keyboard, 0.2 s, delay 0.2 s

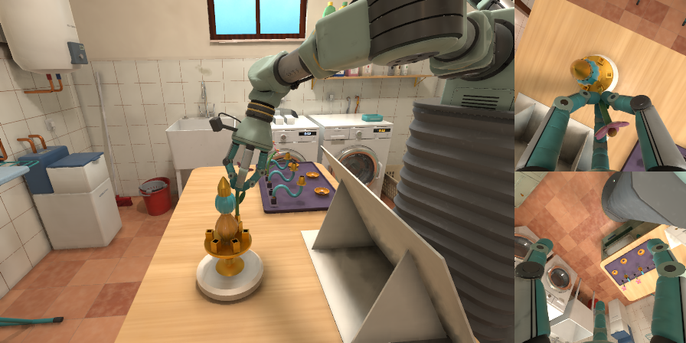R 587 -119 1034, 0 100 0, -88 0 -48, 142, tips 0 -82 147, 71 41 147, -71 41 147. L -45 238 502, -30 92 -24, -84 -14 53, 2, tips 0 10 144, 7 -4 144, -8 -5 144. Base. Camera 452, -1 38 93, 100 2 0

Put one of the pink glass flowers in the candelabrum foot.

L> f8 z18
